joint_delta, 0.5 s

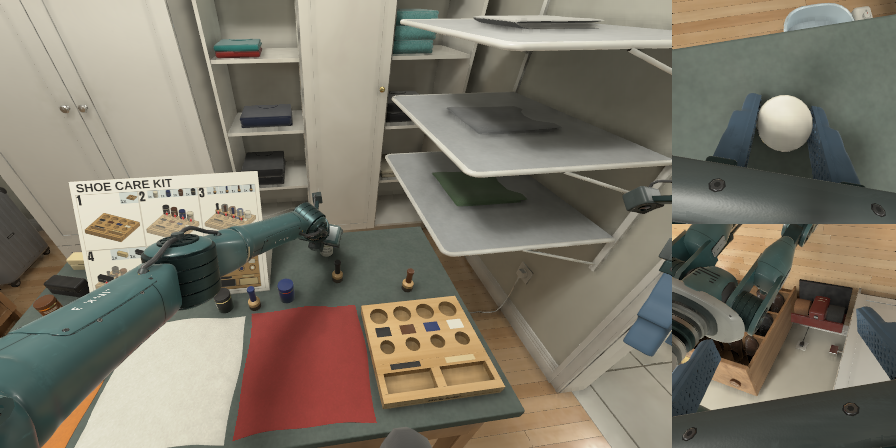R joints 81 63 -66 105 -58 115 -160, 341 -276 1163, -45 23 -86, 42 -79 -44, 110. L joints 66 11 -84 32 -121 38 -153, 724 174 880, 58 -4 -81, -8 -100 0, 37. Torso joints 497. Base. Head 12 38. Camera 114 18 1437, 77 16 -62, 21 -98 0

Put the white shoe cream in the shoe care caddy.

R500500500501500500500500 L522550489604475545560494 B500500500
